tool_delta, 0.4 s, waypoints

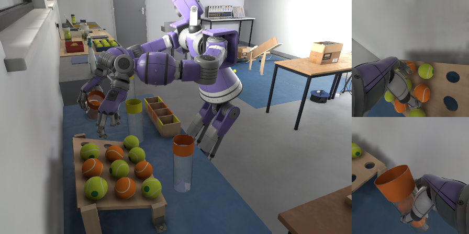R -379 480 1026, 8 99 -13, -85 0 -53, 68, tips 15 4 124, 24 87 125, 6 87 125, -10 43 56. L -229 433 744, -2 100 1, 33 -1 94, 78, tips 14 0 125, 24 -93 126, 7 -93 126, -10 -40 66. Base. Camera 668, 0 46 89, 100 0 0

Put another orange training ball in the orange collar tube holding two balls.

R500500499500500500485t502533496i499484499m499485497r500500500 L493494502501498497500t500500500i500500500m500499500r500500500
